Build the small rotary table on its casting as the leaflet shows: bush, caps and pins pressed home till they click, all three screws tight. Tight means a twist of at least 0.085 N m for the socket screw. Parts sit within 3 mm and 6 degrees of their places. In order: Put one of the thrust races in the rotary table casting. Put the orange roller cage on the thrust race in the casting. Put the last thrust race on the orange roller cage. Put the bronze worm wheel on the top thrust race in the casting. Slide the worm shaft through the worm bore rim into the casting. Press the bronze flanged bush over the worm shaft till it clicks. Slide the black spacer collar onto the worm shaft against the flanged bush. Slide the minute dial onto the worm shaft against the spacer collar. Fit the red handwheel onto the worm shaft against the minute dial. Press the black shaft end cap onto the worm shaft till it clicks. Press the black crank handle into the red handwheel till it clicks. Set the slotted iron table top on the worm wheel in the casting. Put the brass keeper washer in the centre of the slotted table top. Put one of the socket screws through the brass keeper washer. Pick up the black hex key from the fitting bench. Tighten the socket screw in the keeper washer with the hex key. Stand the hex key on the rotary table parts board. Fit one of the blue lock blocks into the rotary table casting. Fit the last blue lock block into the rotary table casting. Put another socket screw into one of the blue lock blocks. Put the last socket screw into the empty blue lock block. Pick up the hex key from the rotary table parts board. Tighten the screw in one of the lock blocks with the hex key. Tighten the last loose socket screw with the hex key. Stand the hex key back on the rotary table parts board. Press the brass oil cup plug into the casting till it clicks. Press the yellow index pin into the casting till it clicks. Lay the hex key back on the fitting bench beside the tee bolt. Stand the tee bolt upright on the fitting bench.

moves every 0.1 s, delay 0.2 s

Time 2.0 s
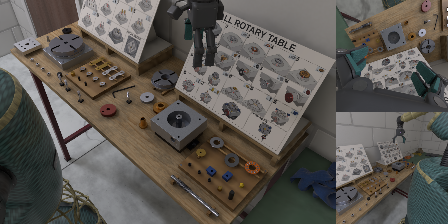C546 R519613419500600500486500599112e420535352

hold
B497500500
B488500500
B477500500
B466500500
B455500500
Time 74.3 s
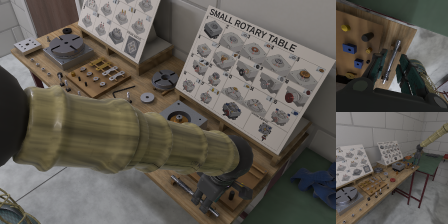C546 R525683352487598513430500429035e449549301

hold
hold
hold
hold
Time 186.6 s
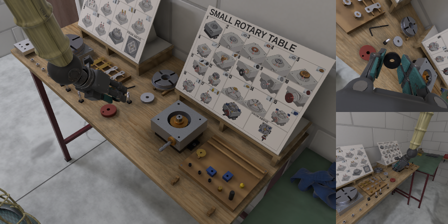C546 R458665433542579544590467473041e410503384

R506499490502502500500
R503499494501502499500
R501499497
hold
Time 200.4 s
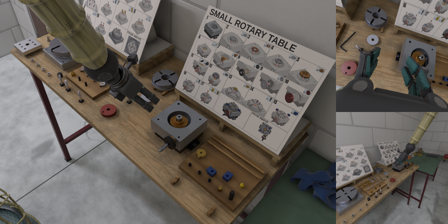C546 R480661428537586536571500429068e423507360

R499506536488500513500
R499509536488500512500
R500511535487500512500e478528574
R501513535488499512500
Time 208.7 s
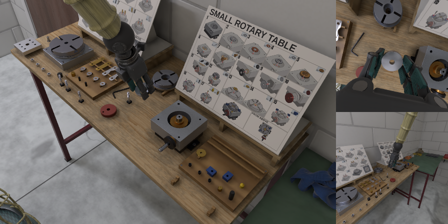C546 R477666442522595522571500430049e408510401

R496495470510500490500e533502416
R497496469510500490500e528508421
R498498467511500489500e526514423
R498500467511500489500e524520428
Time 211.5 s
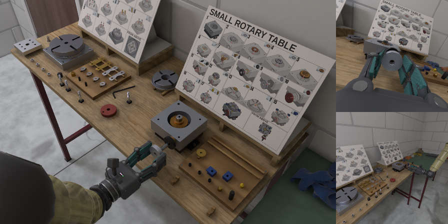C546 R489680384570501571571500430049e454572289

hold
hold
hold
R500499501
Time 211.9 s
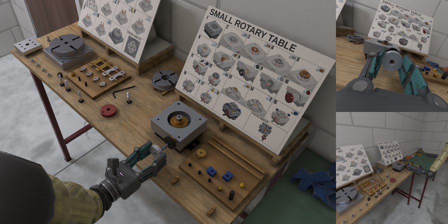C546 R489680384570501571571500430049e454572289

R501499502
R502499503
R502499502
R501499502
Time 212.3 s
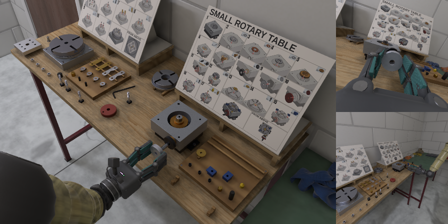C546 R490680385570501571571500430049e454572289

R501499502
R502500502
R502500502
R501499502
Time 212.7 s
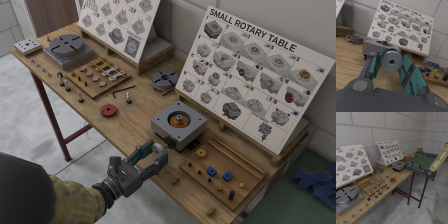C546 R491680386570501571571500430049e455573289

R501499502
hold
hold
hold
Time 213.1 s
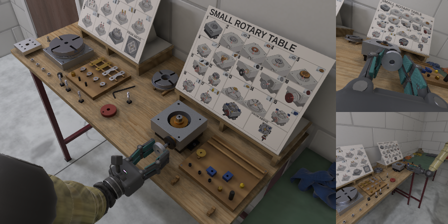C546 R491680387570501571571500430049e455573289

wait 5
R500499501
R501499502
R502500503
R503500504
R504499505
R504499505
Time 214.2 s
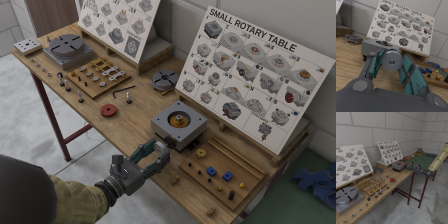C546 R492680387570501571571500430049e455574288

R504500506
R504500506
R505499505
R505499505
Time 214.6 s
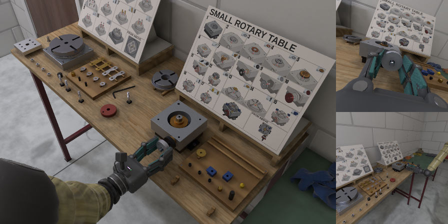C546 R494680389570501571571500430049e455575288

R504499505
R504500505
R503500503
R502499503
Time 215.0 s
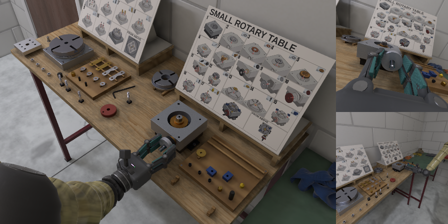C546 R496680392570501571571500430049e455577288

hold
hold
hold
hold
hold
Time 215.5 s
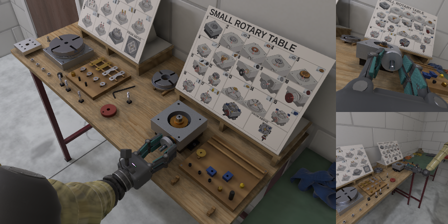C546 R497680392570501571571500430049e455577288

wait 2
R501500502500500500524
R500500501
hold
R499499499
hold
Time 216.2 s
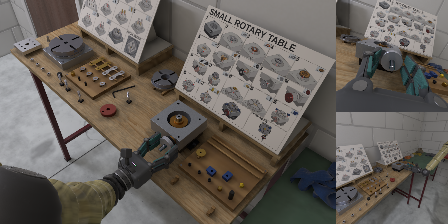C546 R497680392570501571571500430071e455577288

hold
hold
hold
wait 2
R499499501
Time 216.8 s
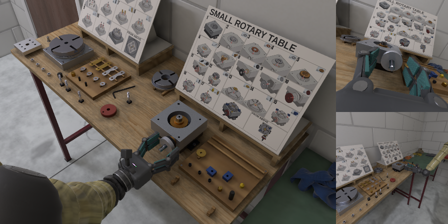C546 R497680392570501571571500430073e455577288

R499499502
hold
hold
hold
R497498498
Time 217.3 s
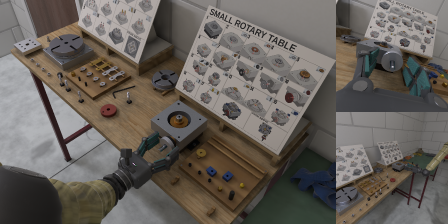C546 R497680392570501571571500430073e455577288

R494497496
R491496493
R490495490
R492495492
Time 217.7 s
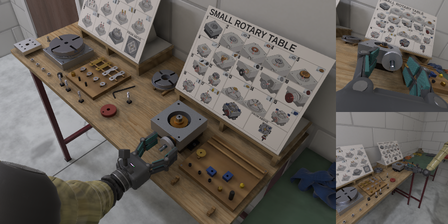C546 R495679391570501571571500430073e455576288

R494497495
R496499498
hold
hold
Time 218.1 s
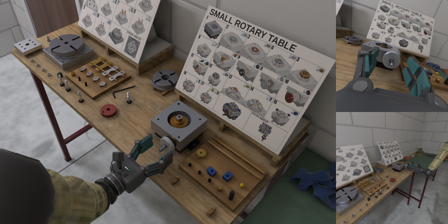C546 R492678388570501571571500430073e454571289

R497497500499500501500
R494493501496500504500
R489487503492500507500
R484483503489500510500
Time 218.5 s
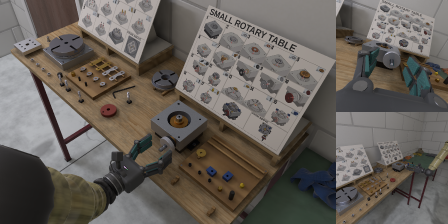C546 R491677388570503571571500430073e454570290

R481482505488501512500
R481483508487501513500e479438538
R482487514487501514500
R483491520487501514500
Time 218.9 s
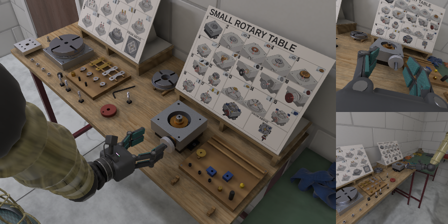C546 R485670389568525569571500429073e449548301

R484495523488501514500e481457547
R484498525488501515500
R482497528488502515500e479467540
R481496529488502514500e480474529
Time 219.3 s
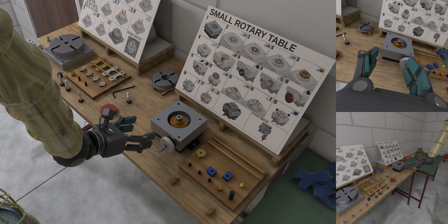C546 R478667397561550561569502428073e441527320

R482496527488501514500e479475529
R483496526488500515500e477475536
R482496527488501515500e475475544
R481496528488501514500e471476556
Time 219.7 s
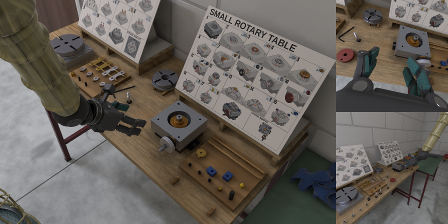C546 R470666409550572548567503426073e432514335

R481498528488501514500e467479566
R481500529487501514500
R482503528488500513500
R482504527488500513500
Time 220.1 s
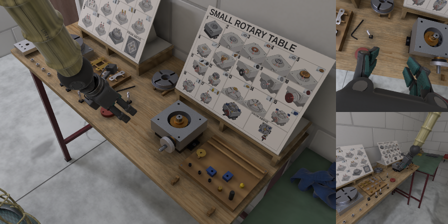C546 R462665421533588533565504424073e420504359

R480506527488500513500e457504578
R479507528488500512500
R479510529488500512500
R480512528488500512500e464526569
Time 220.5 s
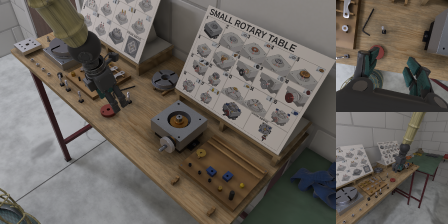C546 R453668433515598515564502423073e402502393

R485518520491500509500e478526553
R492522510496500505500
R498520501
R501514498
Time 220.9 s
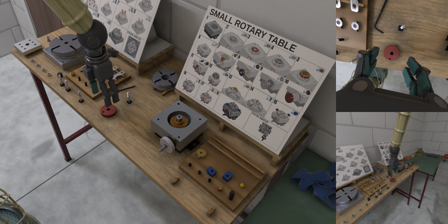C546 R445674444501600500564500423073e387512422

R500507499500499500500
hold
R500499501
hold
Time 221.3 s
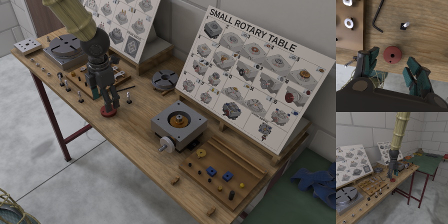C546 R445680443499600500564500423073e391516425

R501500499
hold
hold
R500500499
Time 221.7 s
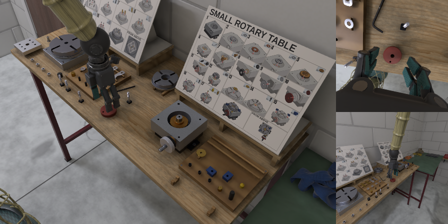C546 R446679443500600500564500423073e391516425

hold
hold
hold
hold
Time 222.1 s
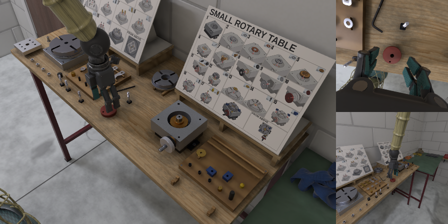C546 R446680443500600500564500423073e391516424

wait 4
R500502501
R500506501
R500512500
R500516500
R500518500
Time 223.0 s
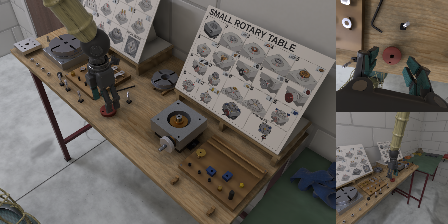C546 R446681443500600500564500423073e392517425

R500517501
R499512500
R499507500
R500503500
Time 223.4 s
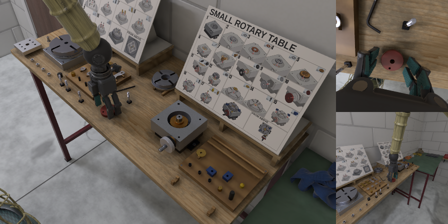C546 R446689444499600500564500423073e397522427

hold
hold
hold
R499499500500500500471
hold
